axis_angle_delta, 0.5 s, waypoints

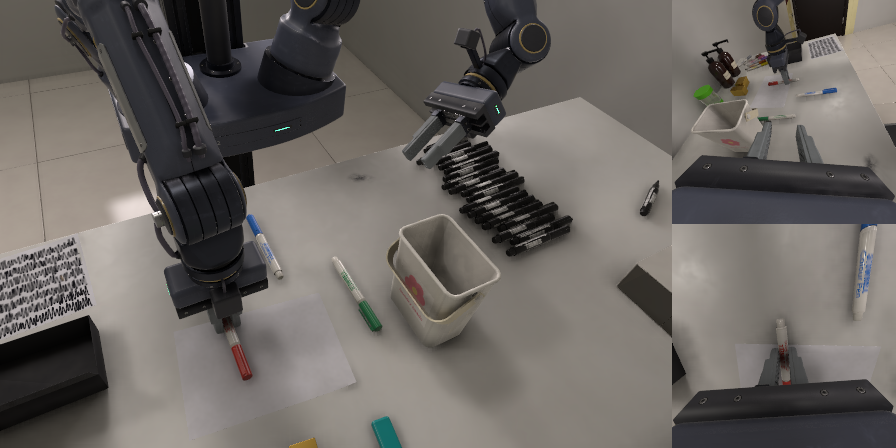R 551 -177 15, 0 0 -100, 1 100 0, 13. L 491 153 159, 22 -84 -50, -94 -4 -34, 34. Camera 885 -222 556, -58 36 -73, 45 89 7

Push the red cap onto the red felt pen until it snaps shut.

right position: 0.1 -0.1 -0.1; rotation: 0.50 -0.07 0.86 0.2; gripper: 3.4
left position: 0.0 0.0 0.0
